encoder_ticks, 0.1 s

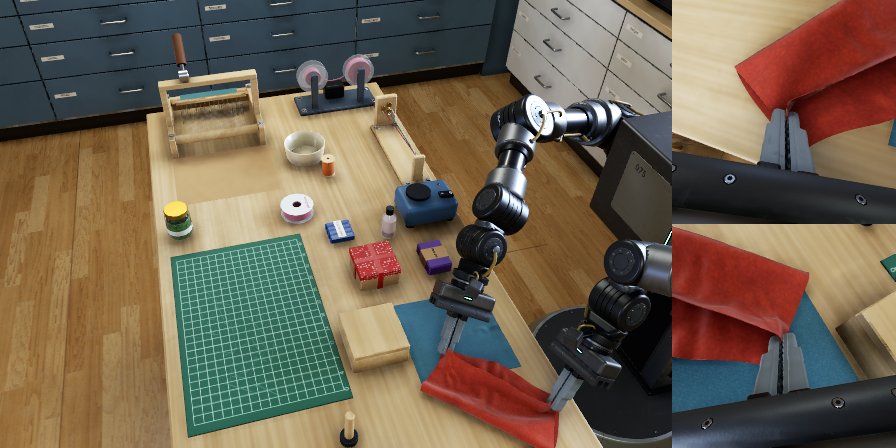R joints 114 -13 -122 61 -29 12 -73, 683 181 845, 46 51 -73, 88 -34 32, 2. L joints 134 34 -129 127 -76 -12 -3, 538 340 844, 52 30 -80, 12 -95 -28, 2. Torso joints 475. Camera 1067 797 1816, -19 -71 -68, -97 26 0
3350,1899,659,2747,1718,2183,1214,2,3577,2432,584,3494,1184,1917,2014,2,475

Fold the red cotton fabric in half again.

3360,1912,668,2760,1728,2175,1212,4,3602,2436,581,3497,1190,1921,2000,3,475
